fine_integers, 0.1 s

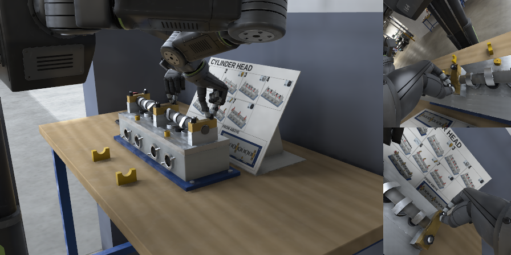R 427 -99 175, 1 0 -100, 100 9 1, 2, tips 12 29 104, 13 49 106, 5 38 52, -9 35 47, -18 35 43. L 429 103 174, 0 0 -100, 82 57 0, 1, tips 14 -31 104, 14 -51 105, 6 -38 53, -9 -36 47, -18 -35 43. Base. Camera -124 -907 442, 50 82 -30, 85 -53 -3
42704,-9906,17492,21173,23099,14,190,1223,2884,10436,1312,4904,10572,538,3765,5245,-858,3528,4688,-1822,3510,4267,42892,10251,17423,-14480,-27834,22,124,1368,-3086,10432,1355,-5146,10478,559,-3794,5262,-853,-3594,4684,-1817,-3469,4294,0,0,0

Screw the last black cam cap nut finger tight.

42552,-9966,17439,20254,23918,6,0,1223,3084,10436,1312,4704,10572,532,3767,5318,-889,3465,4741,-1792,3510,4268,42760,10203,17454,-13373,-28374,-101,0,1368,-3186,10432,1355,-5046,10478,558,-3796,5254,-897,-3543,4711,-1766,-3390,4362,-2,5,2
